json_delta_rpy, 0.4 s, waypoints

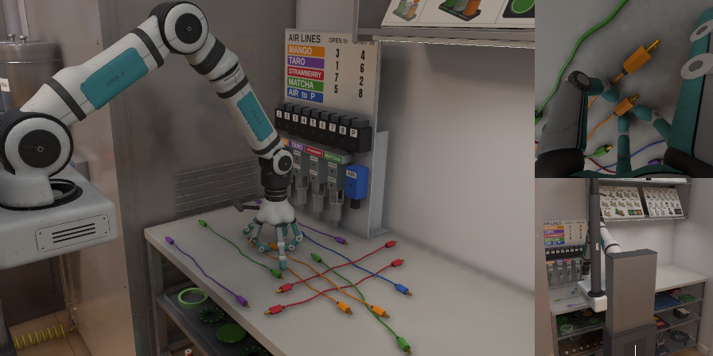R 608 0 0, 0 0 -100, 99 -16 0, 31, tips 0 -24 133, 113 -37 129, 14 19 133, -14 19 133, -113 -37 129. Base. Camera -84 -932 594, 55 77 -32, 81 -58 0

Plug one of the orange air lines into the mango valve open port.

{"arm": {"position": {"x": 0.1, "y": 0.0, "z": -0.2}, "grip": 0.16, "thumb": {"thumb_x": 0.0, "thumb_y": 3.4, "thumb_z": 0.1}, "index": {"index_x": -0.6, "index_y": -0.1, "index_z": 0.1}, "middle": {"middle_x": -2.6, "middle_y": -3.6, "middle_z": -0.3}, "ring": {"ring_x": 2.9, "ring_y": -3.3, "ring_z": -0.3}, "little": {"little_x": 0.6, "little_y": -0.1, "little_z": 0.1}}, "base": {"forward": 0.2, "left": 0.4, "turn_left": 0.0}}
